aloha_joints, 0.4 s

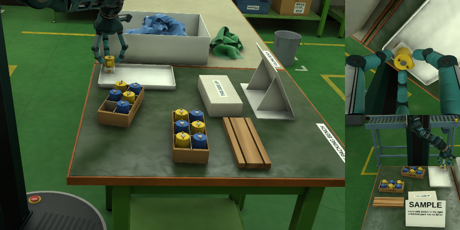R joints -55 -4 91 37 -70 111, 204 287 57, 0 0 -100, 46 -89 0, 43, tips 0 -30 153, 26 15 153, -26 15 153. Torso joints 842. Base. Camera 570 -986 586, -9 87 -49, 99 14 7
[-0.966, -0.065, 1.596, 0.641, -1.229, 1.934, 0.29, 0.000, -0.030, 0.153, 0.026, 0.015, 0.153, -0.026, 0.015, 0.153, 0.842, 0.000, 0.000, 0.000]

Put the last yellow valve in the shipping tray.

[-0.963, -0.059, 1.578, 0.642, -1.222, 1.927, 0.26, 0.000, -0.027, 0.152, 0.024, 0.014, 0.152, -0.023, 0.014, 0.152, 0.842, 0.000, 0.000, 0.000]
